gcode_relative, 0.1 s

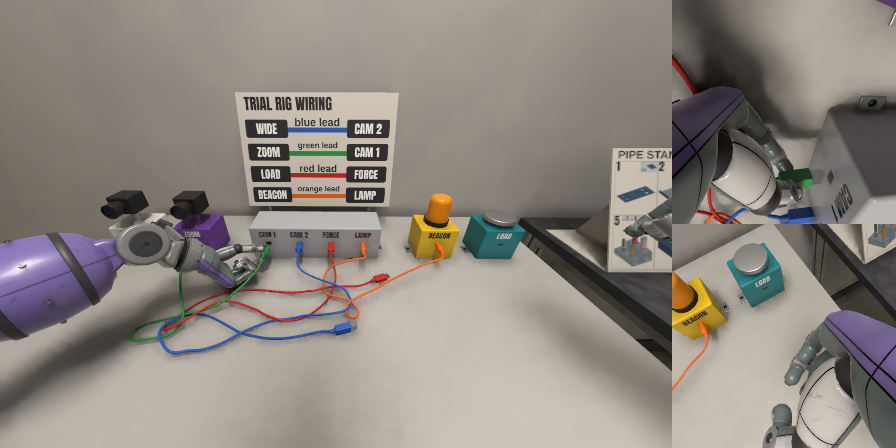R 420 -344 243, 5 66 -75, 61 -61 -50, 10, tips 17 29 106, 18 65 108, 6 43 74, -10 40 66. L 620 184 50, 64 -77 -6, 12 2 99, 2, tips 16 -35 124, 16 -58 125, 7 -45 63, -10 -43 55. Base. Camera 202 1 393, 85 1 -52, 1 -100 0

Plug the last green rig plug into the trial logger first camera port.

T1 G91 G1 X0.0 Y0.0 Z0.0 A0.0 B0.0 C0.0 S10.2
T2 G91 G1 X1.6 Y0.0 Z0.0 A0.0 B0.0 C0.0 S0.0
